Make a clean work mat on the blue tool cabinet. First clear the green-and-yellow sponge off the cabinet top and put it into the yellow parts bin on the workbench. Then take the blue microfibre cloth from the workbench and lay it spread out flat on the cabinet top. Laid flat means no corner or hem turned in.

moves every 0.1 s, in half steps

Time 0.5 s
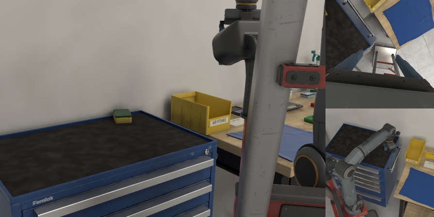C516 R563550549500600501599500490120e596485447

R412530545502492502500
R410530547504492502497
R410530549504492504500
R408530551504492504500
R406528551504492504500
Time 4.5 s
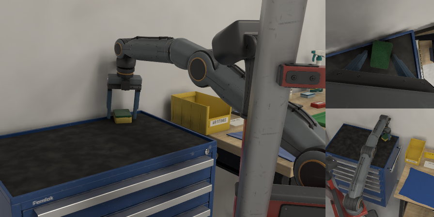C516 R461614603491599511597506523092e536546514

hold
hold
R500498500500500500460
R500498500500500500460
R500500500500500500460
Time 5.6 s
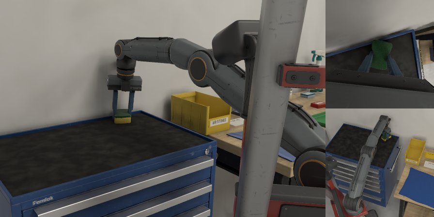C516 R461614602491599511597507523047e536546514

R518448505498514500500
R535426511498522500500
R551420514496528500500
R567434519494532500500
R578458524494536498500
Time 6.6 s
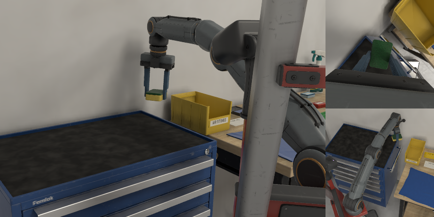C516 R497594614496600507595506469065e553534518

R603500536496536498500
R603500536496534498500
R601502536496534500500
R603502536496536500500
R602502534496536498500
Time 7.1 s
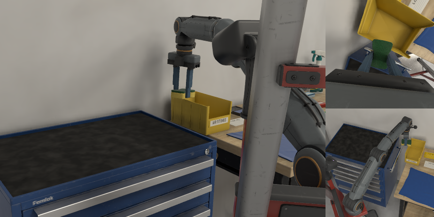C516 R524594623498600504580504440047e564533523

R602502532496534498500
R598500530496532500500
R582498525496526500500
R557500517496518500500
R529500508498510498500
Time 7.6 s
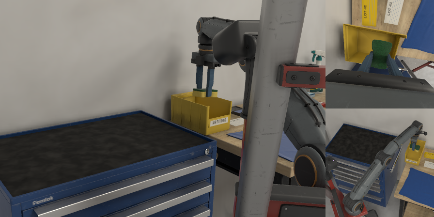C516 R546594631499600500562501421047e574538529

hold
hold
hold
hold
R498522504
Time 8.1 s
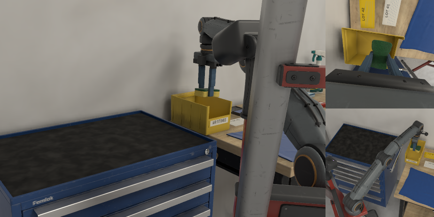C516 R548594631500600500561500420047e574539530

R495544508
R493564511
R493568511
R491576513
R491578515
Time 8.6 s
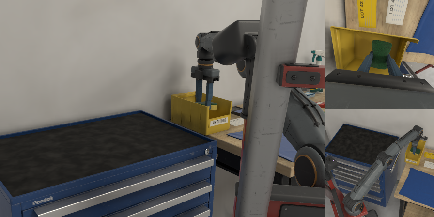C516 R546612634500600500561500420047e573543532

R489580515
R491572513
R491558509
R495542508500500500525
R498520504
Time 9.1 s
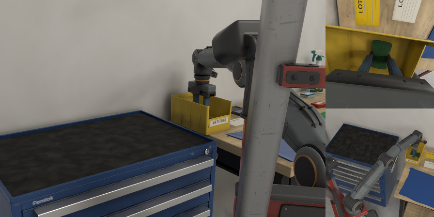C516 R544627637500600500561500420047e571551535

R500506502
R500500500
hold
hold
hold
hold
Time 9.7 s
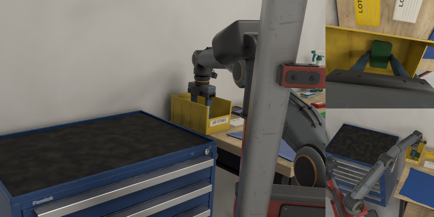C516 R544628637500600500561500420072e571551535

R502476496
R505450490
R509422487
R513408485
R515400483
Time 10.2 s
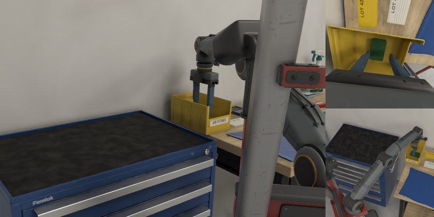C516 R546611634500600500561500420072e573544532

R518404479500498500503
R526418472500492500500
R535434465500484500495
R541458459500476500500
R546476458500468500490
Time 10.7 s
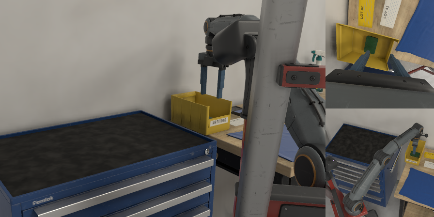C516 R554594626500600501571501430075e578528524

R552488454498464500500
R554492452498464500488
R554494452498464500500
R554494452500464500497
R548504458500464498500
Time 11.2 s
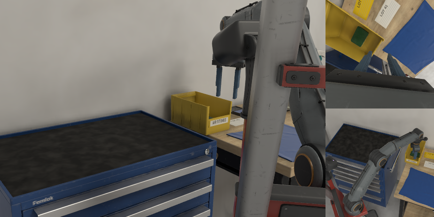C516 R568592613499600501590501457058e585512511

R543514461500466498497
R541536467498472498500
R541556469498478500500
R532578481498486500500
R521584490500492500496
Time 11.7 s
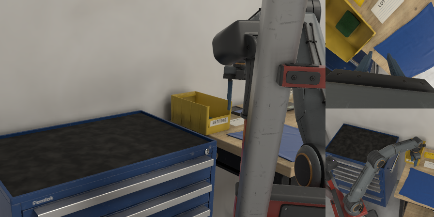C516 R578606606500600500597500476051e590507505

R508574497500494500500
R506550498500496500500
R504526500
hold
hold
hold
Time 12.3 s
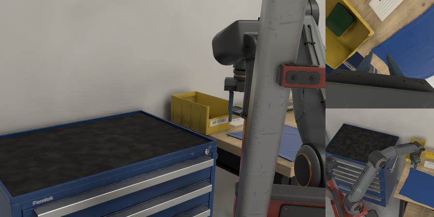C516 R579616606500600500598500479051e590509507

R500522498
R498546494
R498558494
R498552496
R500546498
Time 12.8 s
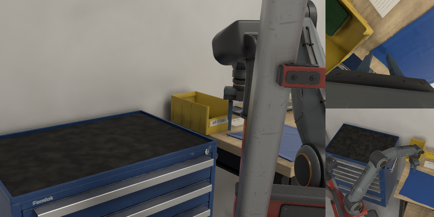C516 R579626605500600500598500479051e590511510

R500534498500498500490
R502520498
R504508498502500500490
R508510499
R508510497500500500490
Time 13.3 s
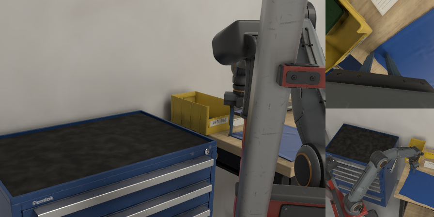C516 R579630605500600501598500479041e590512510

R508510497498500500490
R508510497498500500490
R508510497500500500490
R508510497500500500490
R508508497498500500490
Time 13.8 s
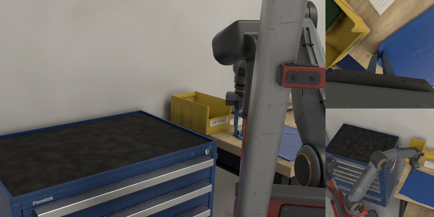C516 R581630604500600501598500480018e591511510

R508508497498500500491
R506510496500500500494
hold
hold
R497486490
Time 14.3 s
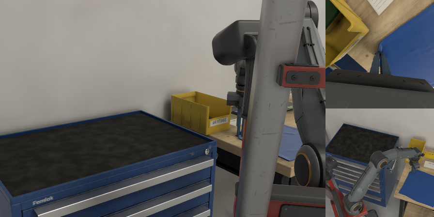C516 R582630604500600501598501480005e591511510

R490460477
R479436458500498500490
R473428442500494500500
R470440419498486500500
R470458405498480500500
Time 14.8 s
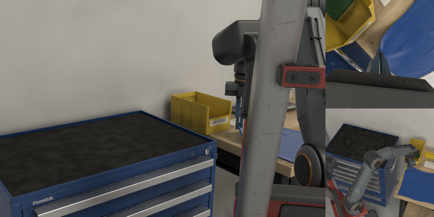C516 R577616592500600501599500484004e590501496

R468474397498476500500
R468482397498476500500
R470484397498476500500
R470482395498476500500
R468482395498476500500
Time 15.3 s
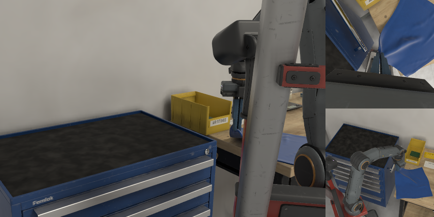C516 R569611564500600501600500505004e590490473

R464484397498476500500
R460484398498474502500
R456488404496476502500
R441490415
R425494434498502500500
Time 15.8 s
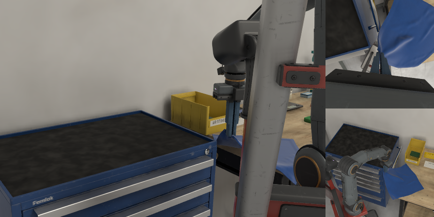C516 R558607539500600501597500524004e593486452

R411500459498516500500
R405506480498526502500
R418506493498526502500
R438504499500520502500
R466502501500512502500
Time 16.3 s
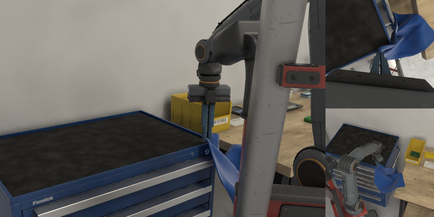C516 R537608533501600500600499506004e588487455

hold
hold
R498500502
hold
hold
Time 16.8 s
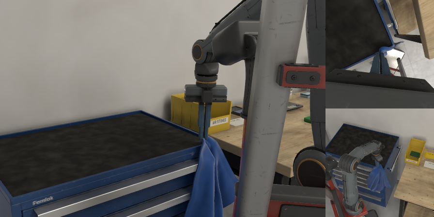C516 R535608533500600500600500504004e587487456

hold
hold
hold
hold
hold
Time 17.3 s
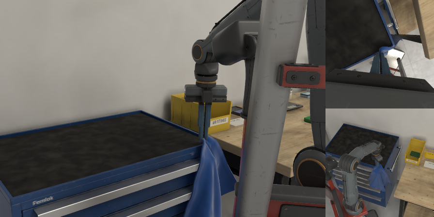C516 R535608533500600500600500504004e587487456

hold
hold
hold
hold
hold
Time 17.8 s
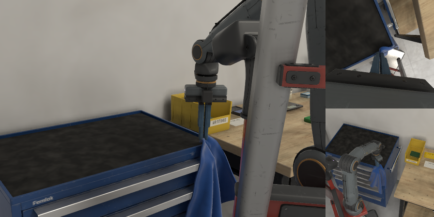C516 R535608533500600500600500504004e587487456

hold
hold
hold
hold
hold
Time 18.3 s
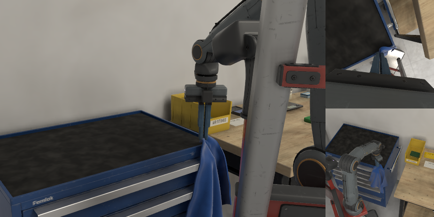C516 R535608533500600500600500504004e587487456

hold
hold
hold
hold
hold
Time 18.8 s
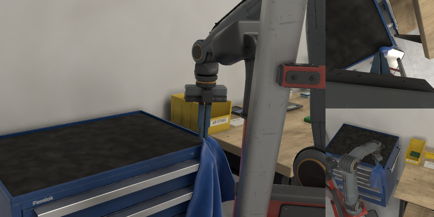C516 R535608533500600500600500504004e587487456

hold
hold
hold
hold
hold
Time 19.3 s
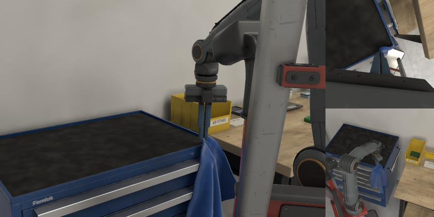C516 R535608533500600500600500504004e587487456

hold
hold
hold
hold
hold
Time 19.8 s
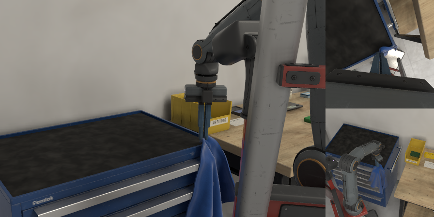C516 R535608533500600500600500504004e587487456

hold
hold
hold
hold
hold
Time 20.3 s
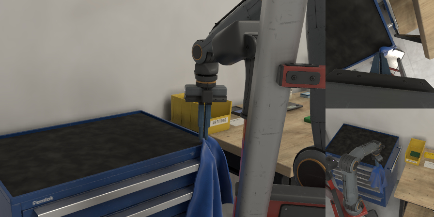C516 R535608533500600500600500504004e587487456

hold
hold
hold
hold
hold
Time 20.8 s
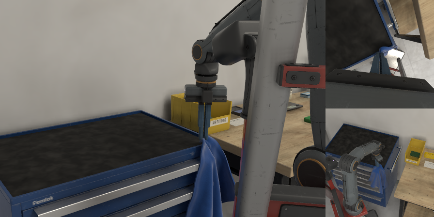C516 R535608533500600500600500504004e587487456

hold
hold
hold
hold
hold
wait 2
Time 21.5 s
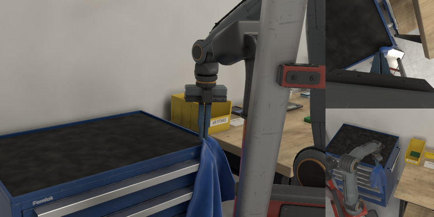C516 R535608533500600500600500504004e587487456

R476500502500504500500
R451500506500508500500
R429500508500510500500
R419500509502512502500
R413500511502512502500
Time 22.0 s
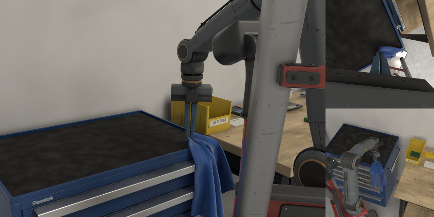C516 R522608534501600500600499498004e581489461

R415500513500512502500
R415502513500512502500
R415504513500512502500
R415502511500510502500
R415502513
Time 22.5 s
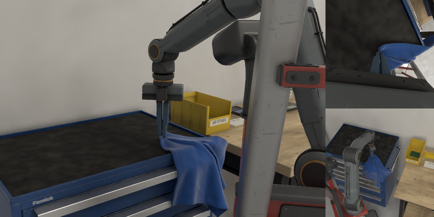C516 R502608537501600500599499489004e568494470

R417502513
R419502513500502502500
R419502513
R417502511
R415502511
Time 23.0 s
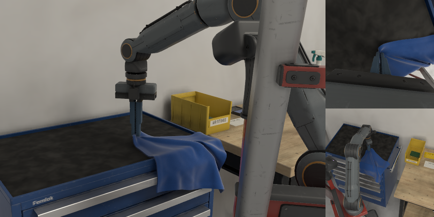C516 R478609541500600500599500487004e554502477

R415502511
R415502511
R415500511
R415500513
R416500517
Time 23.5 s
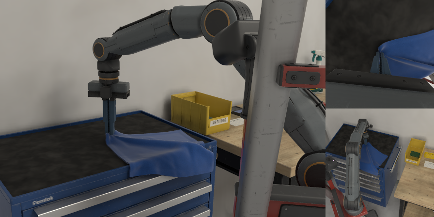C516 R455609544500600500599500487004e538514484

R416500515
R419500513
R417500511
R415502511502500502500
R413502509507500511500
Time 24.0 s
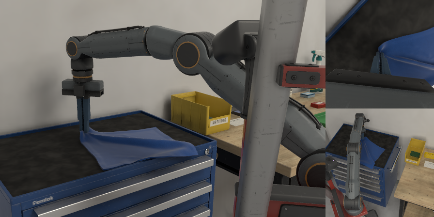C516 R436609547500600500599500487004e522536490

R411502507511500519500
R409496505514502525500
R411498507514502525500
R423496504512500523500
R439498505511500519500
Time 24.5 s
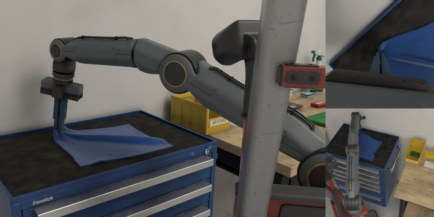C516 R411609548483598510597519488004e515545488

R466498503507500513500
R486498501
hold
hold
hold
R500498500500500500522
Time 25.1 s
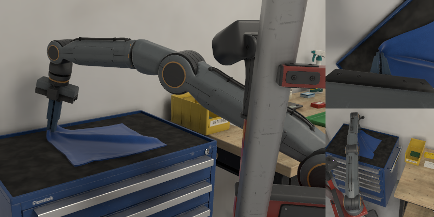C516 R407609549478597513596524488004e514545488

R500494500500500500540
R500492500500500500540
R500486500500500502540
R498470500502500504540
R502448502504500506523
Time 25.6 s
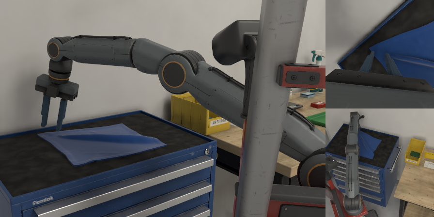C516 R406605549477596513596525488049e515544487

R515428511503500508500
R534420523504500506488
R562440531498500496500
R583470537493500485478
R595490546491500481500
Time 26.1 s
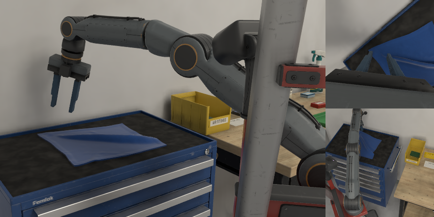C516 R418591555477596513596524488045e523534489

R597496546491500481476
R596506548490500479500
R597512546489500481491
R596520548491500483500
R594524548493500487495
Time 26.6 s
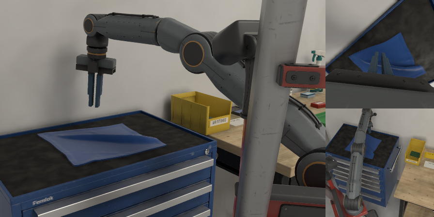C516 R443592567493600505599508487012e529533497

R586534547493500489500
R579536545495500492495
R561534535495500494500
R542526525496500494500
R523514514
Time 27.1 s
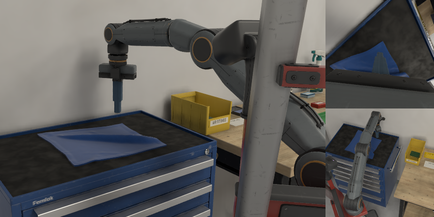C516 R461600578499600500599501487000e536531503

hold
hold
hold
R498526500
R498550500
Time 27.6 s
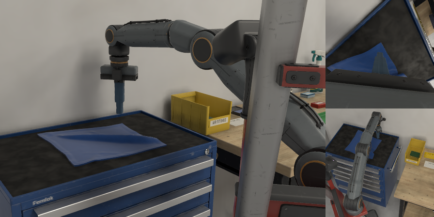C516 R462602578500600500599500487000e536531503

R500562498
R500554500
R500542506
R497530512502500502500
R494514528504500504500
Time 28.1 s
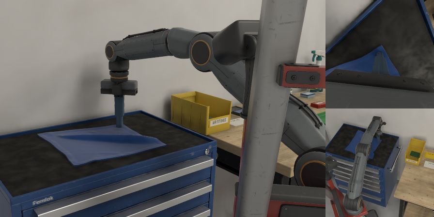C516 R462615579500600500599500487000e535533504

R490508543506500504500
R490508553505500506500
R488508553507500507500
R490506553507500507500
R490500549508500505500
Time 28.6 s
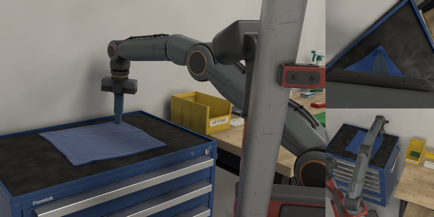C516 R459615591495600506599506488000e534542510

R493476536507502507500
R496448520507502507514
R510420505507500507508
R522416496506500504535
R548414482500500500500
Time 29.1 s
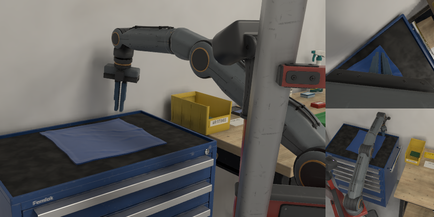C516 R459603596490599511599511487008e537537509

R568420473495500494540
R581426470491500491540
R581430470489500491540
R581434470489500491540
R575436468489500489540
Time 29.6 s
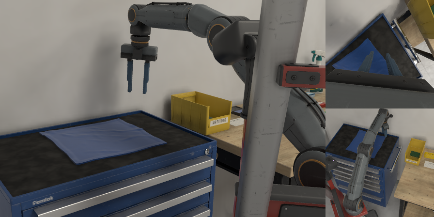C516 R479582588495600505599505487052e548521503

R560448475491500491540
R543466483495500494526
R523482492496500496500
R508494497
hold
